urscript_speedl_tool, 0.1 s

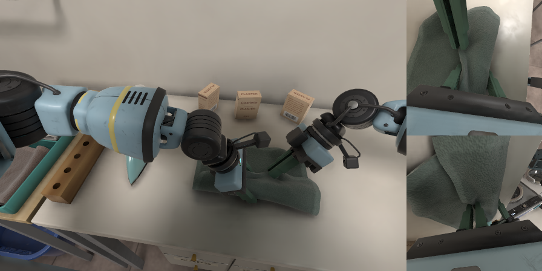R 174 418 254, -60 78 -18, -14 -32 -94, 7. L 115 437 221, 56 83 -7, -15 2 -99, 53. Base. Head 9 49. Camera 1280, 0 75 66, 100 0 0

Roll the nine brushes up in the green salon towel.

speedl(in_tool([-0.006, -0.008, -0.005, 0.00, 0.00, 0.00]), a=5) # right
rq_move(213) # right
speedl(in_tool([0.000, 0.000, 0.000, 0.00, 0.00, 0.00]), a=5) # left
rq_move(135) # left
set_base([0.000, 0.000, 0.00])
set_head([0.00, 0.00])
